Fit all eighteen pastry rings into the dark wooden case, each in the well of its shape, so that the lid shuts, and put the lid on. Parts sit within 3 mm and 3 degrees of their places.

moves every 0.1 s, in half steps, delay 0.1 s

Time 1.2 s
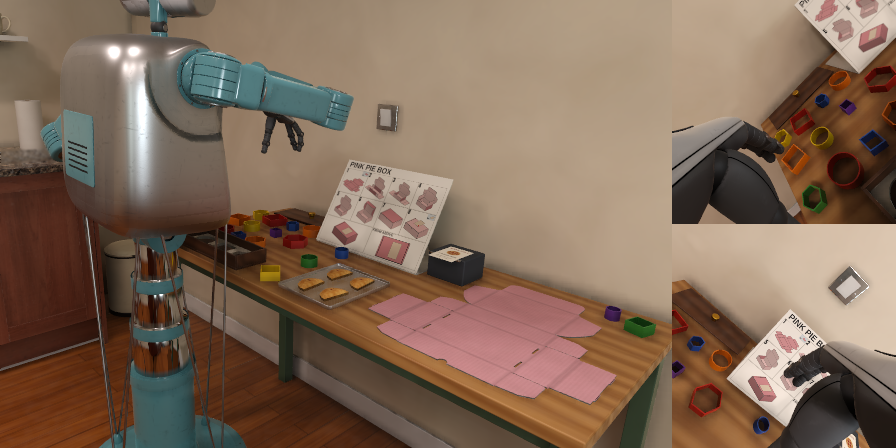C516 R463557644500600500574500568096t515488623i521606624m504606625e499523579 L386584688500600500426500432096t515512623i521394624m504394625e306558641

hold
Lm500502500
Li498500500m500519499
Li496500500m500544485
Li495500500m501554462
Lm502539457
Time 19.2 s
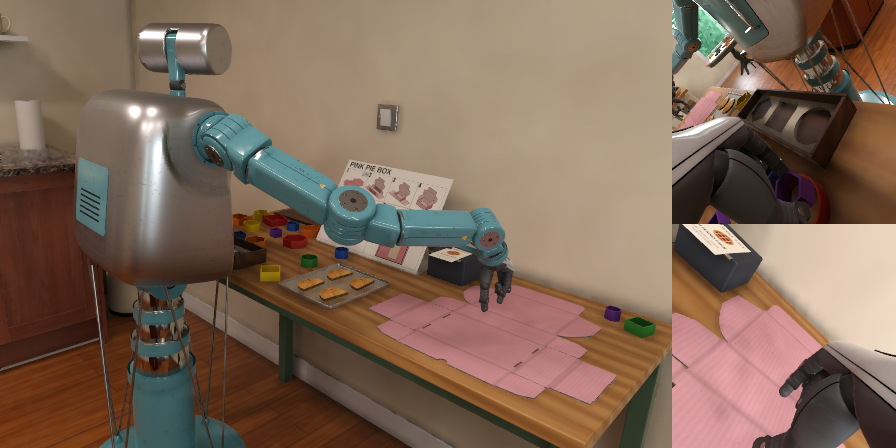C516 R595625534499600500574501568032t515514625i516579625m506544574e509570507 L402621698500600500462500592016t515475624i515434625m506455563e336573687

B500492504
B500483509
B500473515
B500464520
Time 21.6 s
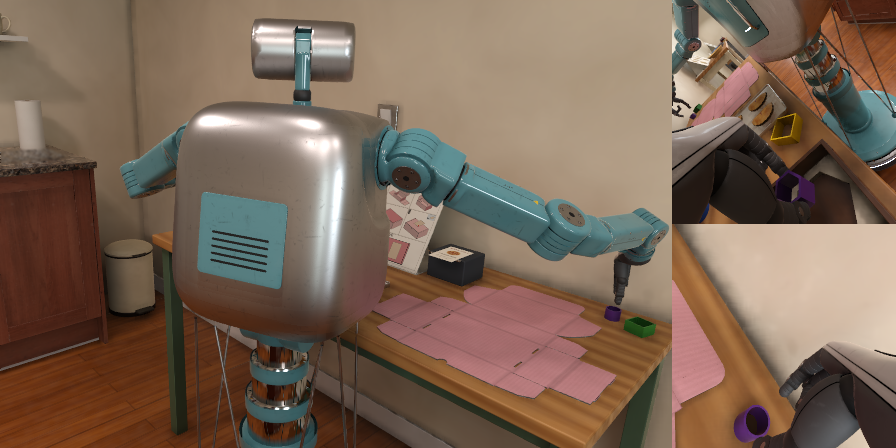C516 R676624552500600499542501591032t515514625i516579625m506544574e607570495 L435621631500600500429500571016t515475624i515434625m506455563e378573595

hold
R500512500 L499524499
R500520500 L496546498
R501522501 L499548499
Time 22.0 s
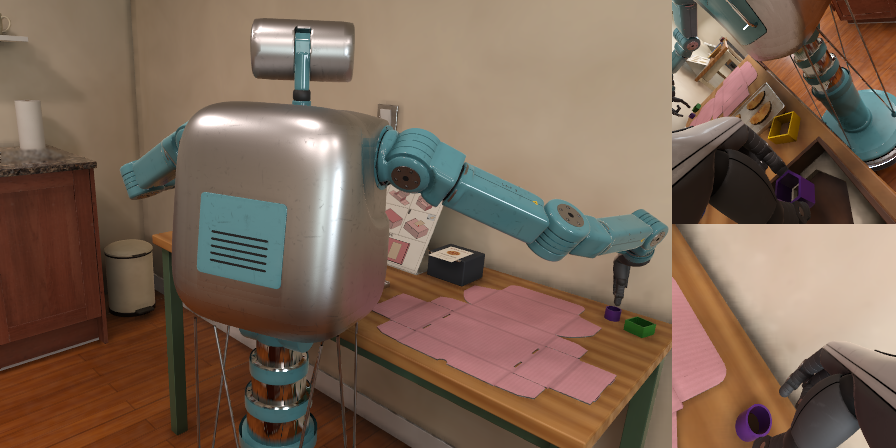C516 R676627552500600499542501591032t515514625i516579625m506544574e607570496 L435626630500600500429501571016t515475624i515434625m506455563e379575595

R501518501501500499500 L500534500500498500500
L500518500
R499504499
hold
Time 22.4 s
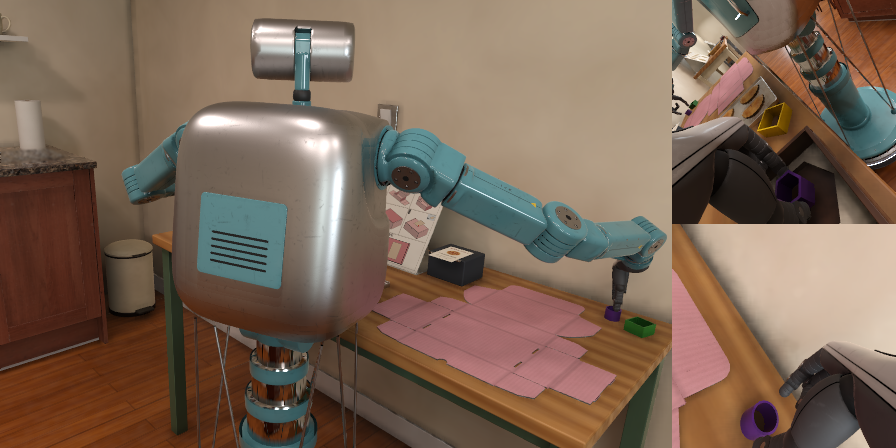C516 R676629552500600500542500591032t515514625i516579625m506544574e607571497 L435630630501600499429501570016t515475624i515434625m506455563e379577594

hold
L500500500
R500502500
R501506501 L501502501
R500512503 L501504501500502500500
R500512503 L501506501
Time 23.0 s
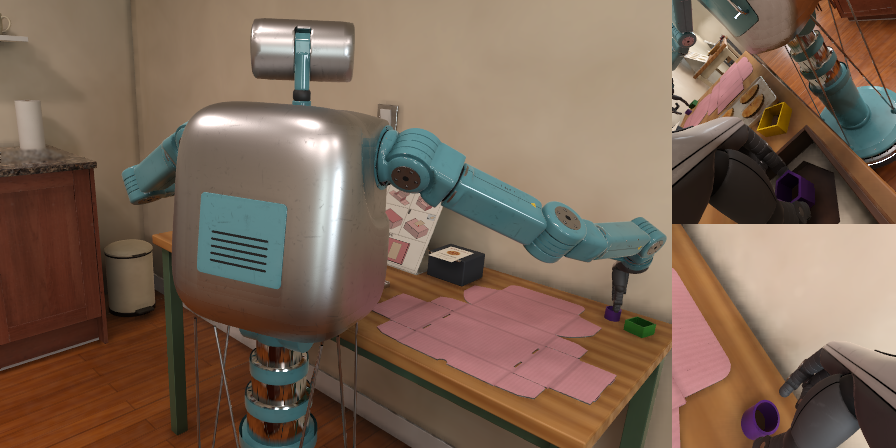C516 R676630552500600500542500591032t515514625i516579625m506544574e606572497 L435631630500600499429501570016t515475624i515434625m506455563e380577594

R501512501 L501506501
R500510500 L500506500
R500512500 L500508500
R500510500 L500510500
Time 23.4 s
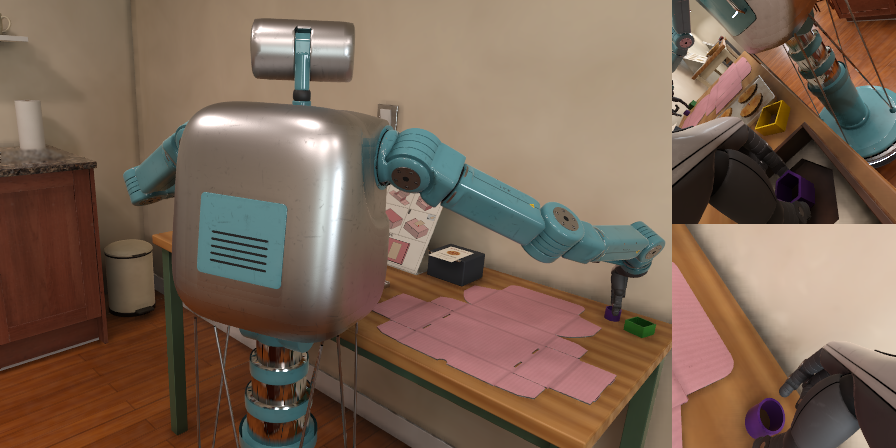C516 R676633552500600500542500591032t515514625i516579625m506544574e606572499 L435632631501600500429501571016t515475624i515434625m506455563e380578594

R500510500 L500510500
R500512500
R500512500 L500504500
R500510500 L500502500
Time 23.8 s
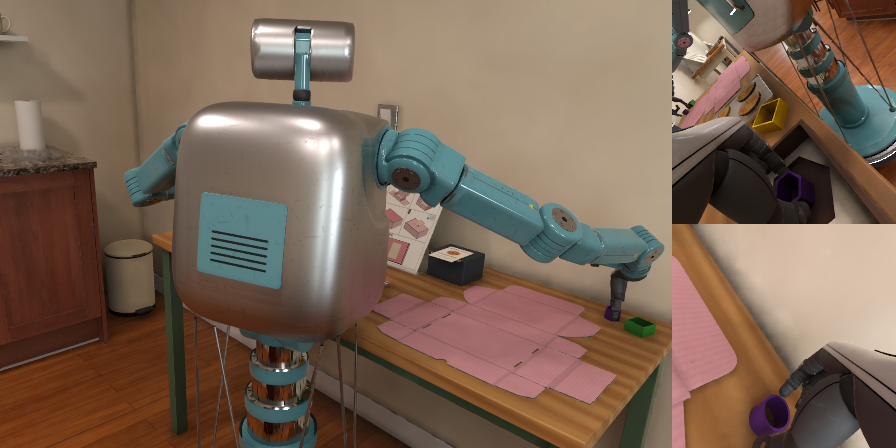C516 R676635552500600500542500591032t515514625i516579625m506544574e606573501 L435634631501600499429501571016t515475624i515434625m506455563e381578594

hold
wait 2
Rt500505500i500496500 Lt501492498i501508498
Rt500511500i500490500 Lt500499500i500501500
Rt500513500i500488500 Lt500501500i500499500
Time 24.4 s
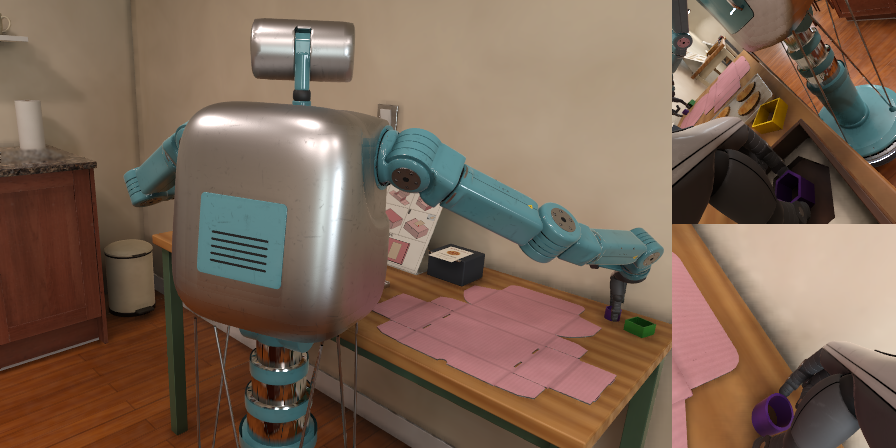C516 R676636553500600500542500591030t515515625i516578625m506544574e606573501 L435634631500600500429501571016t515475624i515433625m506455563e381578594

Rt500512500i500488500 Lt500501500i500499500
Rt500500499i500499499 Lt500502500i500498500
Rt501505498i501494498m500500499 Lt500502500i500498500
Rt501510497i501490497m500500497 Lt500507500i500492500m500501503
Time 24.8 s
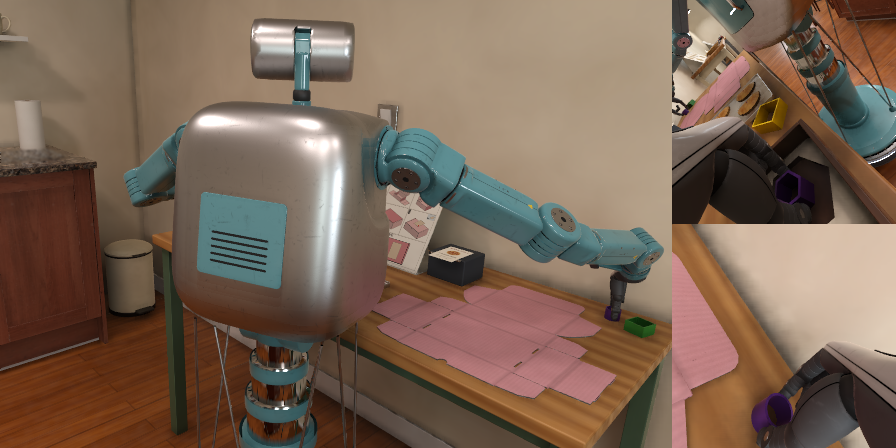C516 R676636552500600500542500591019t515523625i515570625m506544574e606573501 L435634631500600500429501571020t515478624i515431626m506455563e381578594

Rt501513497i501488497 Lt500506500m500501506
Rt501513497i501487497m500500497 Lt500504500m500500506
Rm500500497 Lm500500506
Rm500500497 Lm500500506
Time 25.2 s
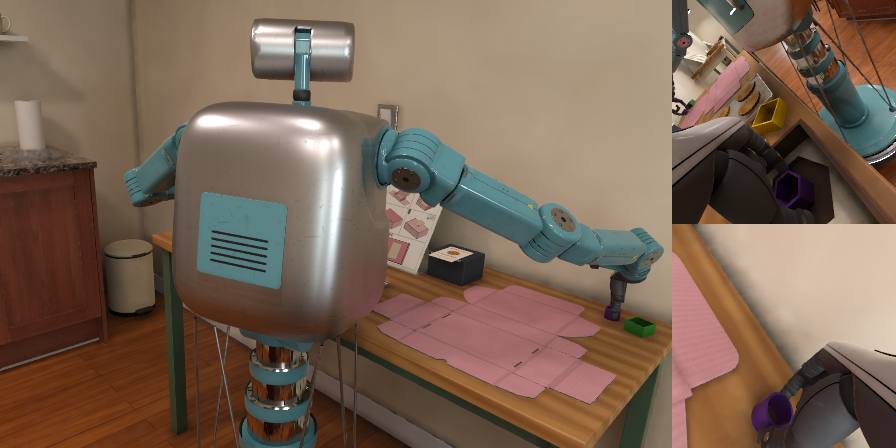C516 R676636552500600500542500591017t515524624i515569625m506544571e606573501 L435634631500600500429501571028t515483624i515424626m506456568e381578594

Rm500500497
R500492500 L500492500
R500472500m500500497 L500476500
R497448500 L506458500
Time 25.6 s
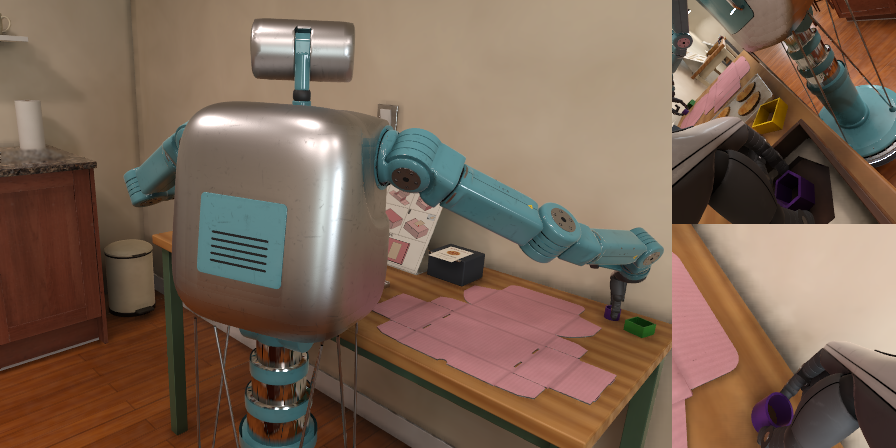C516 R676634553500600500542500591017t515524624i515569625m506544567e606572499 L435633631500600499429501571029t515484624i515423626m506456574e380577594

R487430503m500500497 L518448500500498500500
R466432506500496500500 L541452498500496500500
R430458511500486500500 L572474497500492500500
R403486517501478501500t500512497m500501499 L597492497500490500500
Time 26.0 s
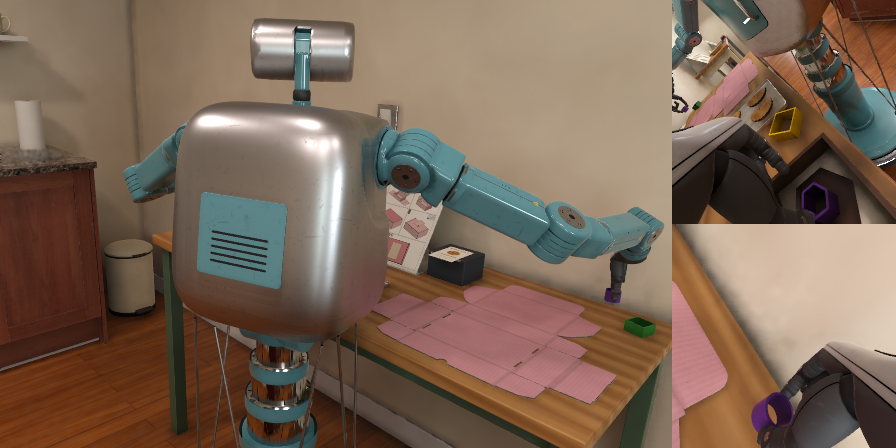C516 R673622553501600500542500591017t515524624i515569625m506544564e607570491 L440624631500600500428500570029t515484624i515423626m506456574e381576596

R391500519500474503500 L605500498500488500500
R390502517500472503500e493482447 L605502498500488500500
R390500515501470501500 L605502498500488500500
R391500516501470501500 L605502498500488500500
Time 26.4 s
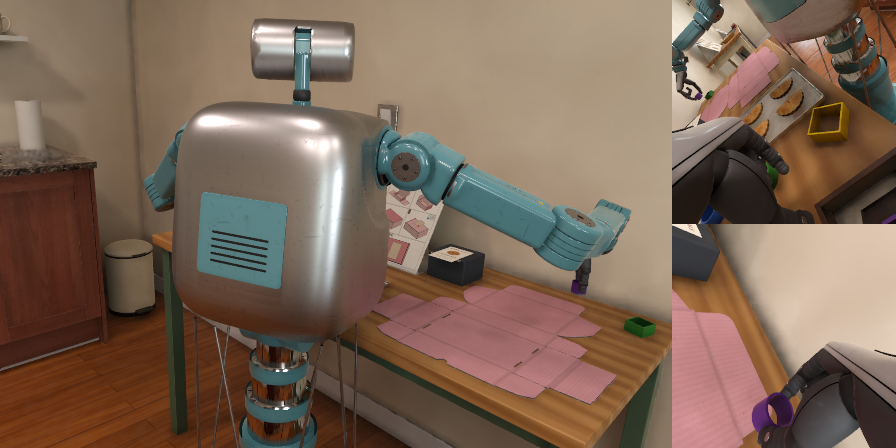C516 R649621557501600499523500597017t515524624i515569625m506545563e604566475 L463623630500600500422500563029t515484624i515423626m506456574e397584602

R393500518501470501500 L603500499501488499500
R393500518501472501500 L603502499501488499500
R393500518501472501500 L604502496501488499500
R394500519500470503500 L602502495500490500500
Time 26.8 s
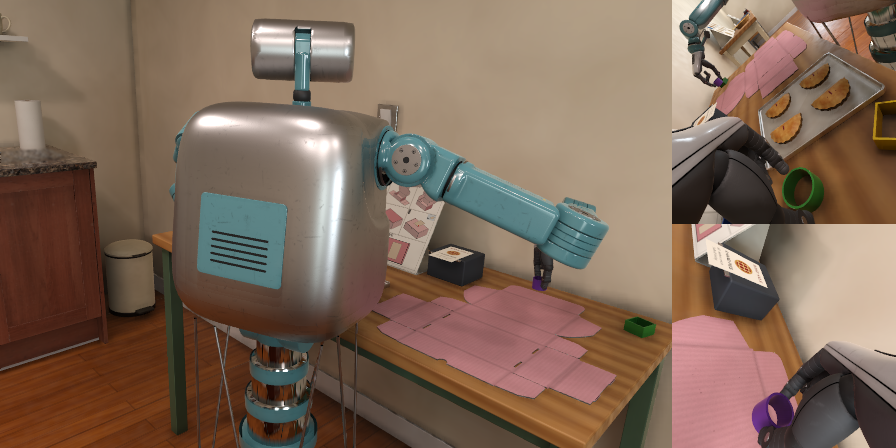C516 R626621561501600500502500600017t515524624i515569625m506545563e603565470 L485623629500600500417500556029t515484624i515423626m506456574e413588606

R391500519500470503500 L598500496499490499500
R391500519501472501500 L591500497500490497500
R390500517500472500500 L578500498501490499500
R390500517500470500500 L565502498
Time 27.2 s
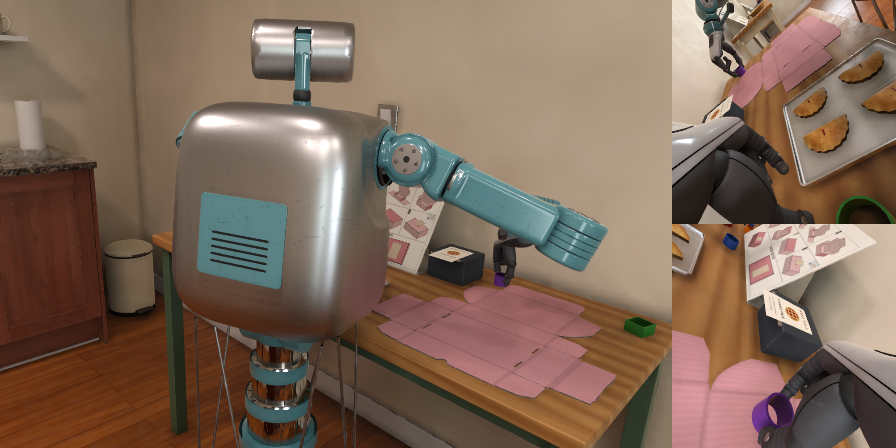C516 R606621565501600500484500599017t515524624i515569625m506545563e603566471 L503623628500600499414500550029t515484624i515423626m506456574e425589608

R393500518501470501500 L548506500501496499500
R394500519500472503500 L531508499
R393500518499472501500 L514506498
R394500519500472500500
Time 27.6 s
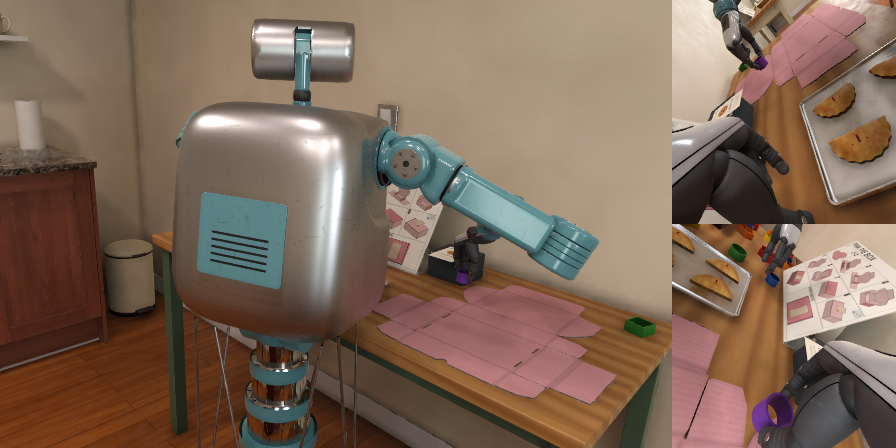C516 R584621569501600500463500593017t515524624i515569625m506545563e602573476 L514625628500600500412500548029t515484624i515423626m506456574e434589608

R394500519501472501500
R391500519501470501500
R390500517500470500500
R390500517500472500500
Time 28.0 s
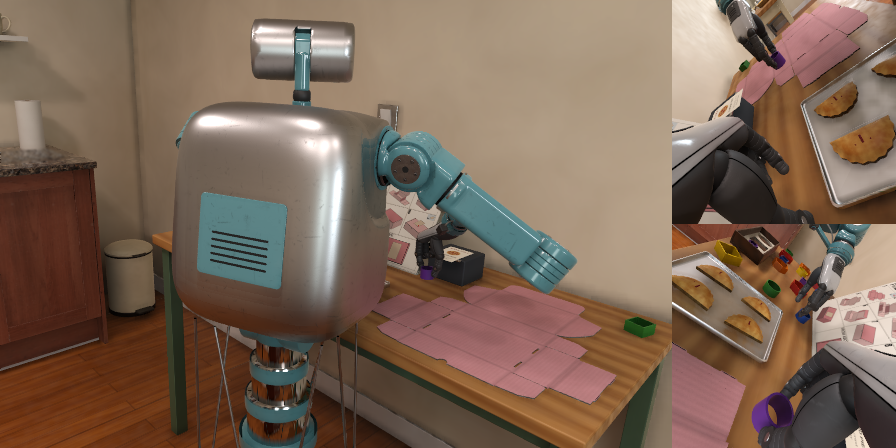C516 R558621573501600500442500582017t515524624i515569625m506545563e597587491 L515625628500600500412500547029t515484624i515423626m506456574e434589608

R390498517501472501500
R391498519501472501500
R393500518500472500500
R393500518499472501500e441536579
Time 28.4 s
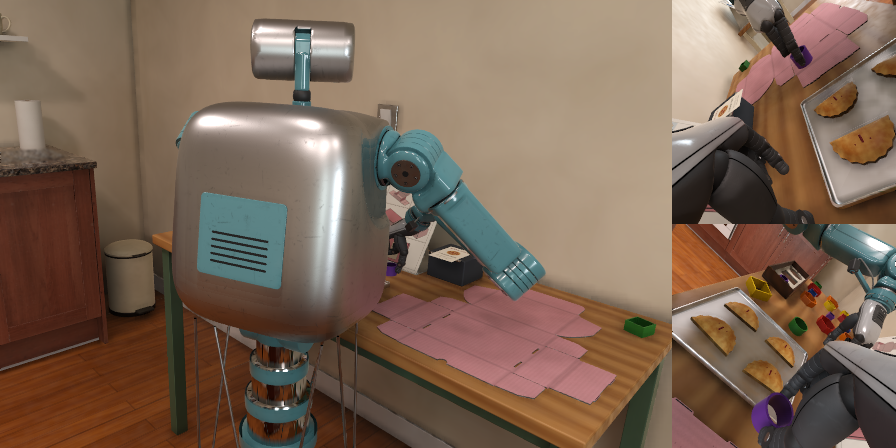C516 R538621577501600500429500570017t515524624i515569625m506545563e591594503 L514625628500600500412500548029t515484624i515423626m506456574e434589608

R391498516499470501500
R391498516501470501500
R393500518501472501500
R393500518500472500500
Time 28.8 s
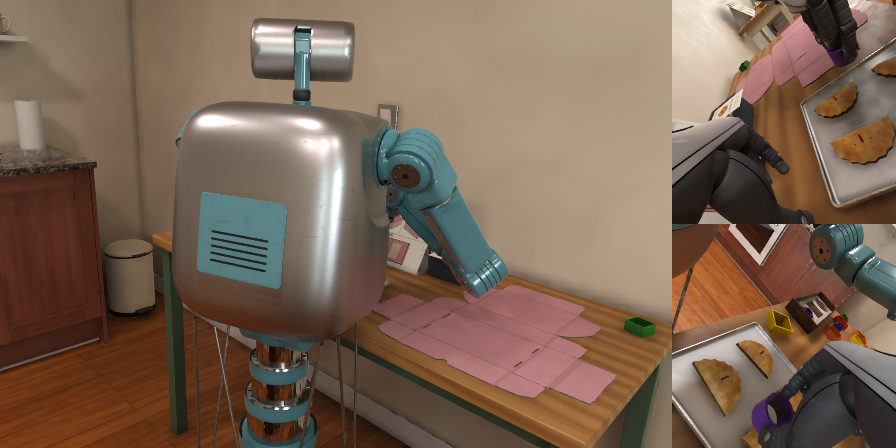C516 R515621580501600500415500553017t515524624i515569625m506545563e578600520 L514625628500600500412500548029t515484624i515423626m506456574e434588608

R393500518500472500500
R394500516500472500500
R400500517501474501500
R411500515501480501500
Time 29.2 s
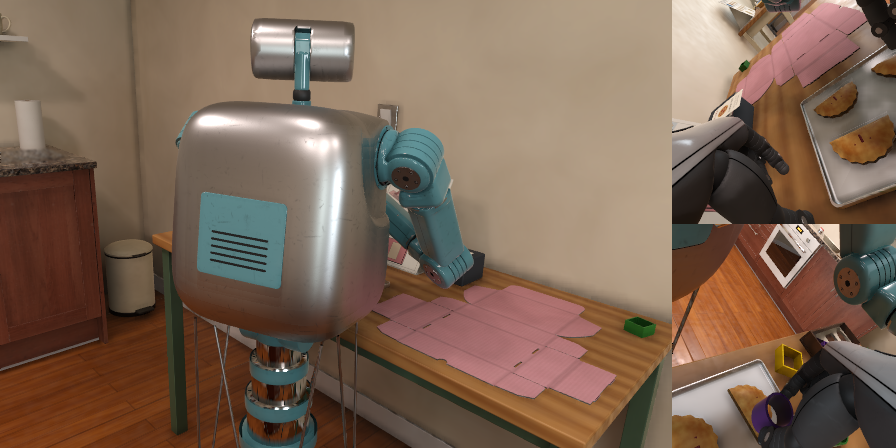C516 R493621584501600500406501535017t515524624i515569625m506545563e564601535 L514625628500600500412500548029t515484624i515423626m506456574e434589608

R429500510
R450498507
R476498503
hold
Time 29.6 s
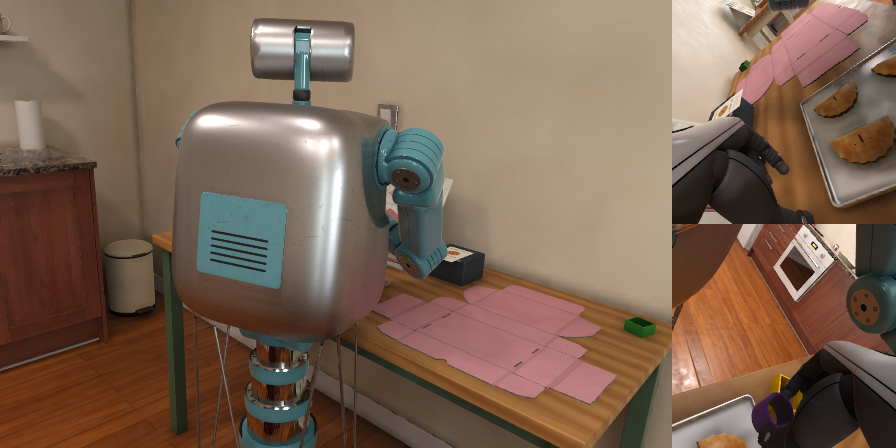C516 R477621587501600500403501526017t515524624i515569625m506545563e552600543 L514625628500600500412500548029t515484624i515423626m506456574e434588608

hold
hold
B500504499
B501510496
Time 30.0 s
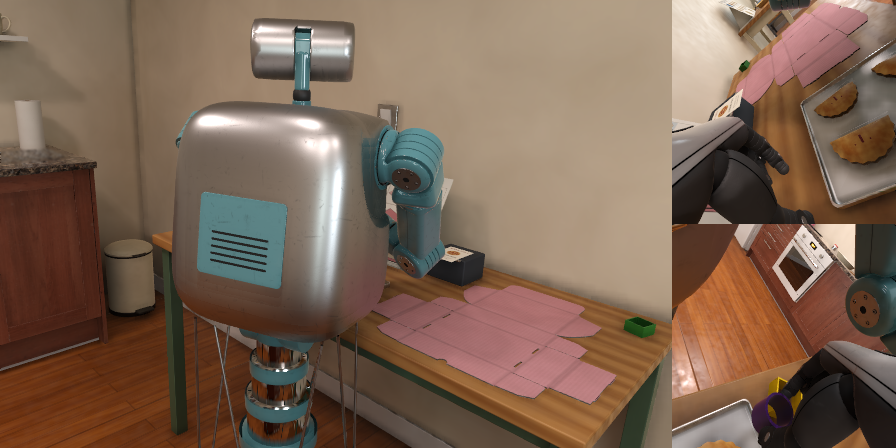C516 R476621587500600500404500526017t515524624i515569625m506545563e551600543 L514625628500600500412500548029t515484624i515423626m506456574e434589608

Rt499512498i502487497 B502518493
B504526491
B505533488
B505540485
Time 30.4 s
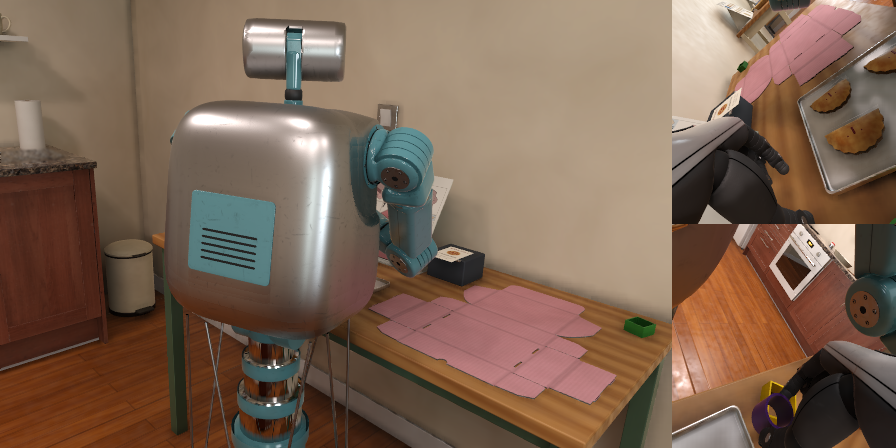C516 R472621591500600501404500528017t513524624i515568625m506545563e546600546 L511625631500600500413500549029t515484624i515423626m506456574e430589612

B506547482
R499500501t502513497 L499498501 B507553480
B508557479
B509561477
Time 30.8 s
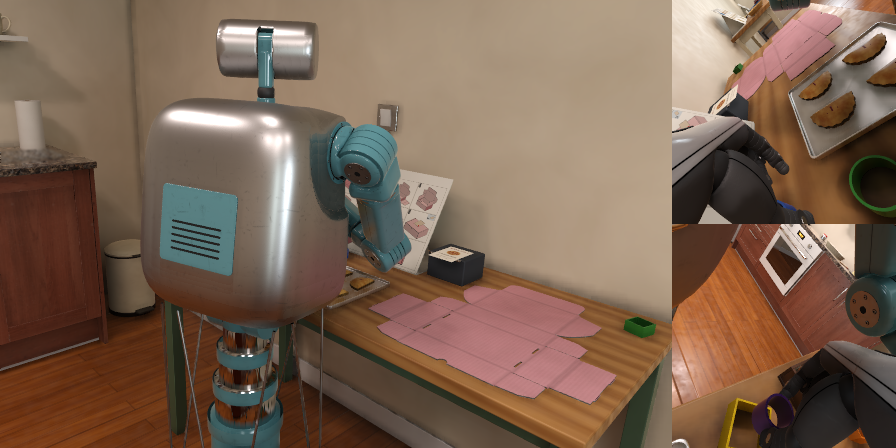C516 R457621604500600500406500534017t513524624i515568625m506545563e527600555 L498625642500600500416500554029t515484624i515423626m506456574e415588630

B509564476
B509567475
B510569474
B510570474
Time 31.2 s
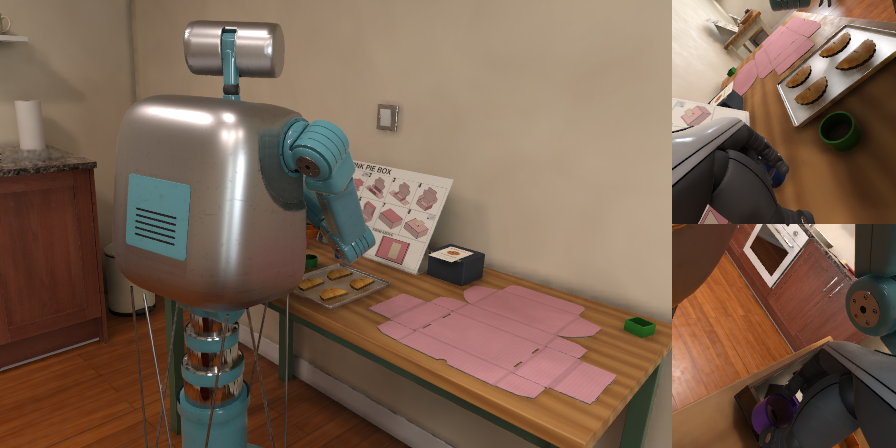C516 R440621621500600500409500541017t513524624i515568625m506545563e505600568 L484625656500600500420500560029t515484624i515423626m506456574e400588651

B510569474
B510567475
B510565475
Rt503513497i502488497 B509563477
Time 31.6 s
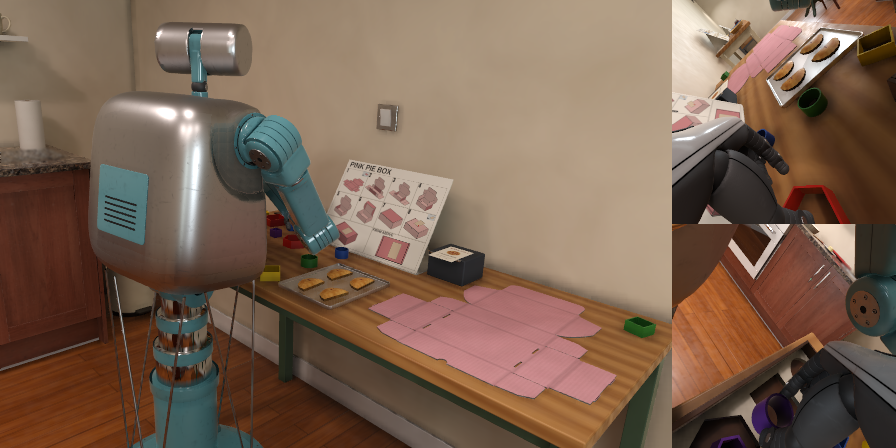C516 R426621639501600500412500547017t513524624i515568625m506545563e490600579 L472625670500600500425500566029t515484624i515423626m506456574e390588668

B508559478
B507554480
B506548482
B506542484
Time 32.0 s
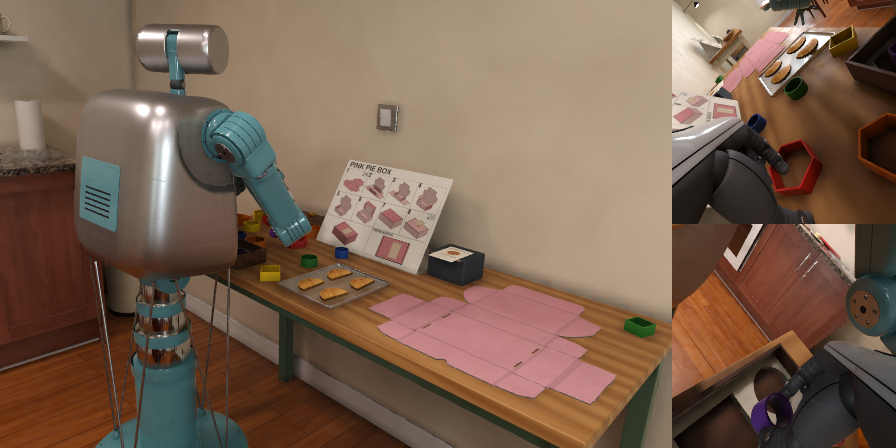C516 R413621657501600500415500553017t515524624i515568625m506545563e473600593 L461625685500600500429500571029t515484624i515423626m506456574e379588688

B505535486
B504528489
B502521493
B501513496
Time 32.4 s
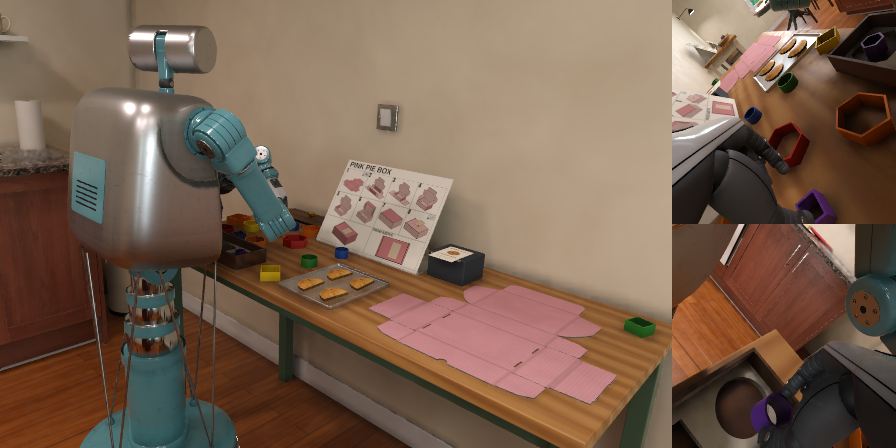C516 R406621668501600500418500557017t515524624i515568625m506545563e463600602 L455625694500600500433500574029t515484624i515423626m506456574e373588701

hold
hold
hold
hold
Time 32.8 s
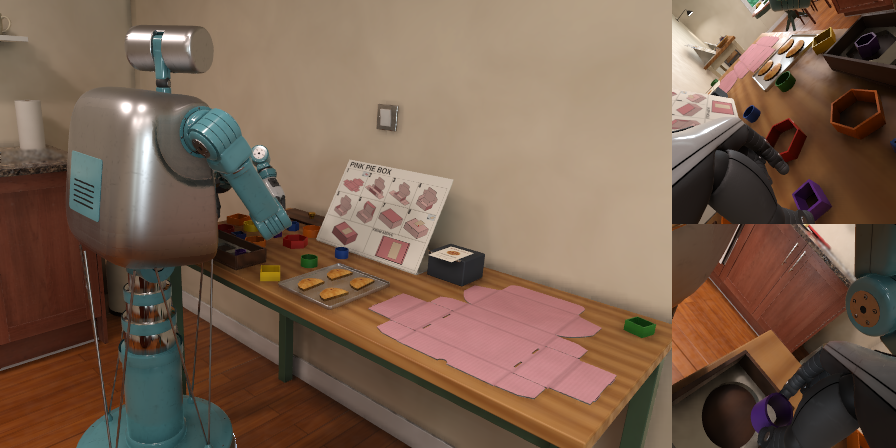C516 R404621670500600500418500557017t515524624i515568625m506545563e461600603 L454625696500600500433500574029t515484624i515423626m506456574e372588704

hold
hold
hold
R487506488 L503508500
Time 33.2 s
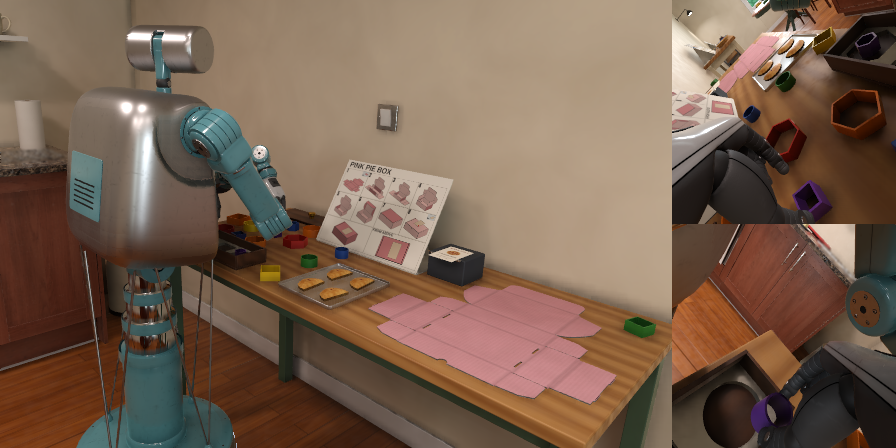C516 R404621670500600500418500557017t515524624i515568625m506545563e461600603 L454625696500600500433500574029t515484624i515423626m506456574e372588704

R474516480 L506518500
R477530480 L506522500
R487538488 L506520500
R495538494 L504512502
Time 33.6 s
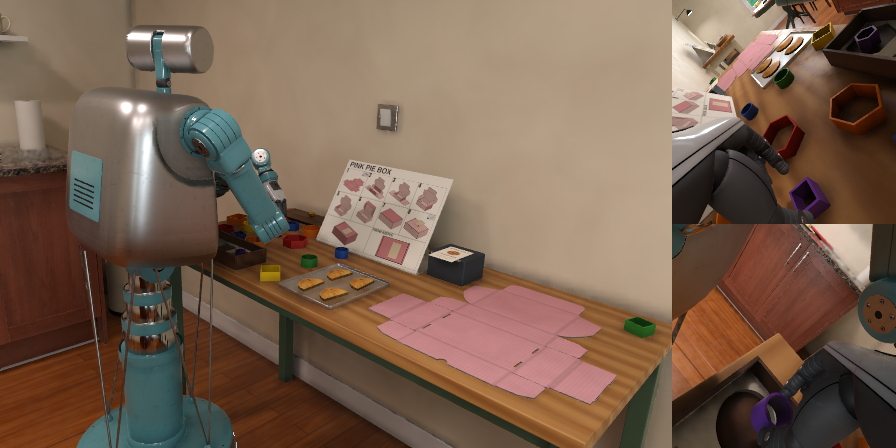C516 R400626667501600500418500557017t515524624i515568625m506545563e459602600 L455628696500600500433500574029t515484624i515423626m506456574e373589703

R499530499
R499516499
hold
R500500500
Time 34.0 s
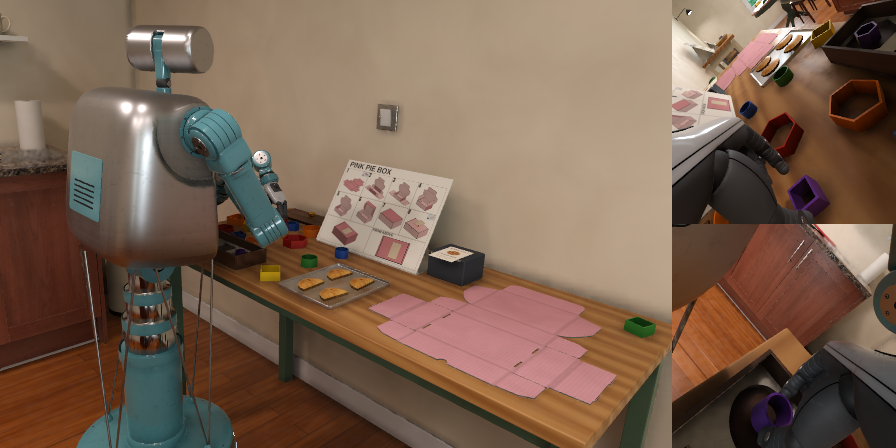C516 R400630666500600500418500557017t515524624i515568625m506545563e458604598 L455629696500600500433500574029t515484624i515423626m506456574e373589702

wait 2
L500502500
R500502503 L500506500501498501500
R498504504 L500510500
R497504503 L499512499
R499506501 L499512499
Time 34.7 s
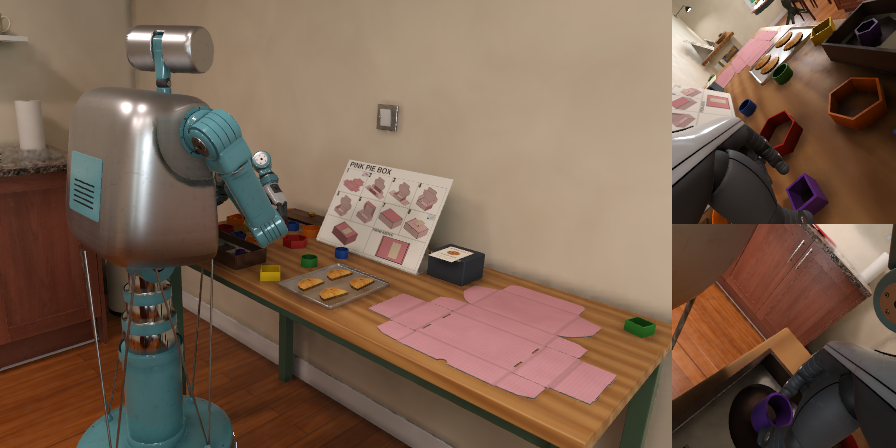C516 R400631667501600500418500557017t515524624i515568625m506545563e458604599 L455630696500600500432499574029t515484624i515423626m506456574e373590702

R500508500 L500512500
R500510500 L501510501
R500510500 L500510500
R500510500 L500510500
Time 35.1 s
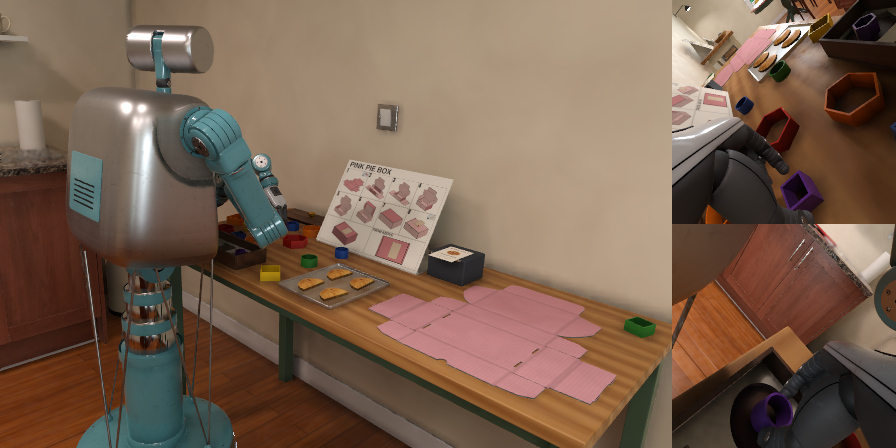C516 R399632667500600500418500557017t515524624i515568625m506545563e458604598 L455633696500600500432499574029t515484624i515423626m506456574e373590701

R501508499 L500512500
L500512500
L499510499
hold
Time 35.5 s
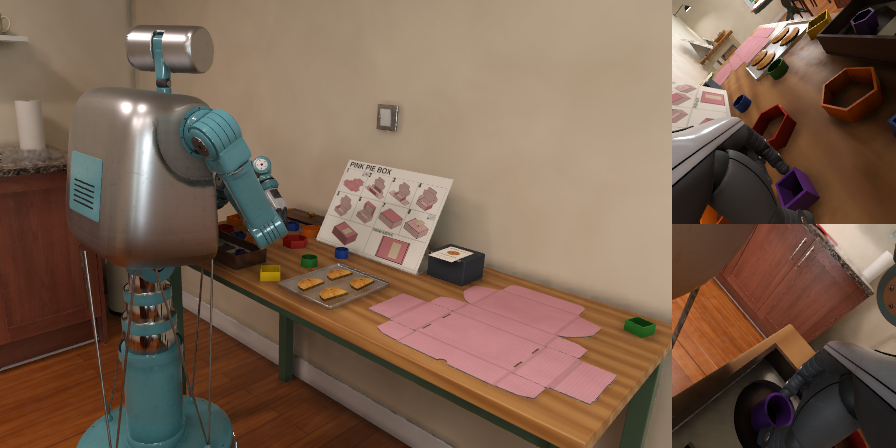C516 R400634667501600500418500557017t515524624i515568625m506545563e458604597 L455635696500600500432500574029t515484624i515423626m506456574e373591701

hold
hold
Rt501508498i501493498 Lt500495500i500506500
Rt500501500i500499500 Lt500490500i500511500
Rt500499500i500501500 Lt500488500i500513500
